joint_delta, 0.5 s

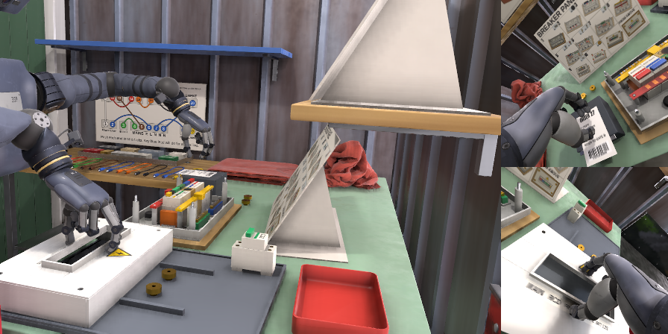R joints 89 71 -98 138 48 -76 82, 435 -251 894, -1 1 -100, 99 -13 -1, 68, tips 15 6 125, 24 88 126, 6 88 125, -10 40 65, -21 39 59. L joints 120 80 -117 119 75 -59 37, 499 344 961, 0 0 -100, -99 13 0, 26, tips 15 -26 124, 24 -67 125, 6 -67 125, -10 -40 66, -21 -39 60. Torso joints 626. Base. Camera 774 -968 1192, -8 98 -19, 99 9 5

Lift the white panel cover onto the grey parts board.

R522485523503539474499504t500495499i500501500m500501500r500500499l500500500 L495489502509490500523501t500500500i500499500m500500501r501500500l500500500 B500500500
